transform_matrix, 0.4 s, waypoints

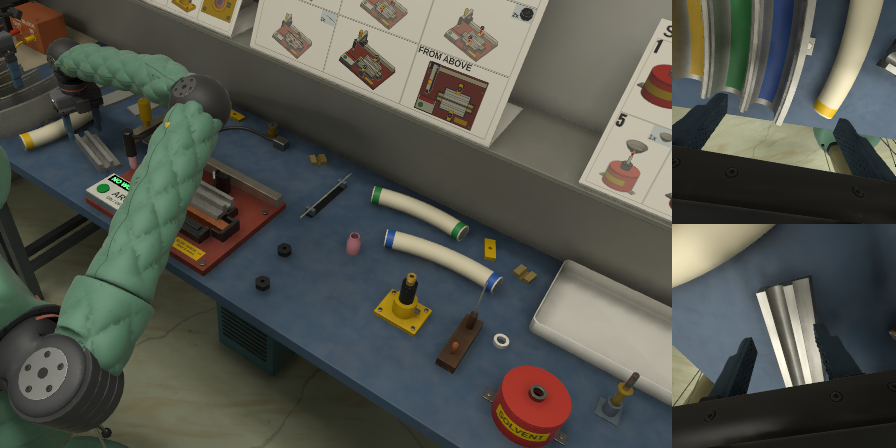R 571 442 63, 0 0 -100, 97 -24 0, 60. L 507 651 167, 0 0 -100, 0 -100 0, 110. Camera -112 -808 992, 62 40 -68, 60 -79 8
right matrix: 0.235 0.972 -0.003 0.571 0.972 -0.235 -0.003 0.442 -0.003 -0.002 -1.000 0.063; gripper: 0.060
left matrix: 1.000 0.000 -0.002 0.507 0.000 -1.000 -0.001 0.651 -0.002 0.001 -1.000 0.167; gripper: 0.110

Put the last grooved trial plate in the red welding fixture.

right matrix: 0.235 0.972 -0.001 0.568 0.972 -0.235 -0.002 0.428 -0.002 0.000 -1.000 0.050
left matrix: 1.000 0.000 -0.002 0.507 0.000 -1.000 0.000 0.652 -0.002 0.000 -1.000 0.166
